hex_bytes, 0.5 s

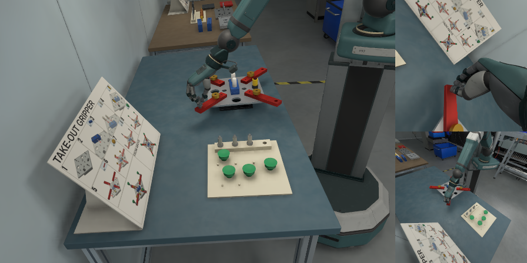R -51 533 918, -6 100 5, -98 -5 -21, 4, tips 15 36 124, 24 54 125, 6 58 125. Base. Camera 642, -7 59 80, 99 11 0

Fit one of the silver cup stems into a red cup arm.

8097FD892800800800FFF7F882D7EF7FF7F47F47F77E77F4800800800
